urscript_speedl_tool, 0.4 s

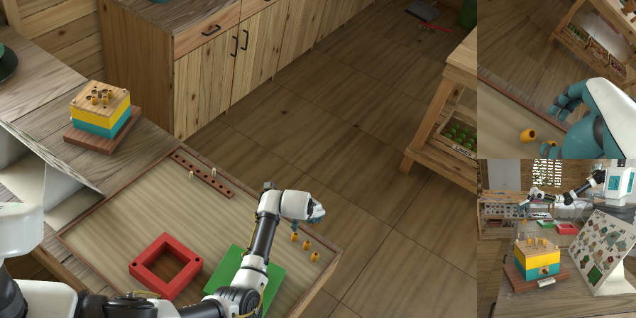R 302 1181 881, -1 100 -1, 64 1 77, 38, tips 15 20 124, 23 73 125, 6 73 125, -10 40 66, -22 39 60. Base. Camera 1288, 7 72 69, 100 -10 0

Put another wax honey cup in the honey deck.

speedl(in_tool([0.002, 0.000, 0.046, -0.01, 0.00, 0.04]), a=5)
rq_move(153)
set_thumb([0.000, 0.000, 0.000])
set_index([0.000, 0.000, 0.000])
set_middle([0.000, 0.000, 0.000])
set_ring([0.000, 0.000, 0.000])
set_little([0.000, 0.000, 0.000])
set_base([0.000, 0.000, 0.000])
